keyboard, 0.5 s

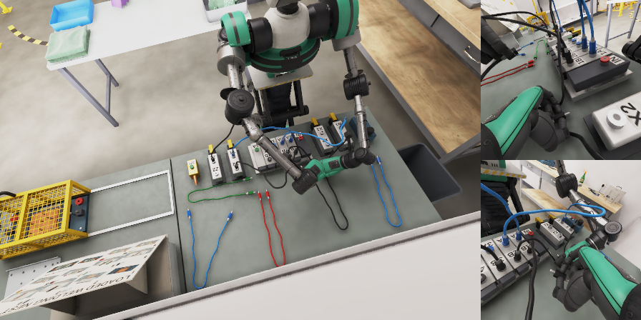R 181 875 382, -16 96 22, 80 -1 60, 2, tips 18 35 106, 18 58 108, 7 45 63, -10 43 56, -22 41 51. L 278 992 459, -9 94 33, 97 0 26, 2, tips 18 -33 107, 18 -57 108, 6 -43 71, -10 -40 63, -21 -40 56. Base. Camera 992, -8 89 45, 100 9 0

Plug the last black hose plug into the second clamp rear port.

R> x2 L> x2 middle 0 0 -4 ring 0 -1 -4 little -1 -1 -3
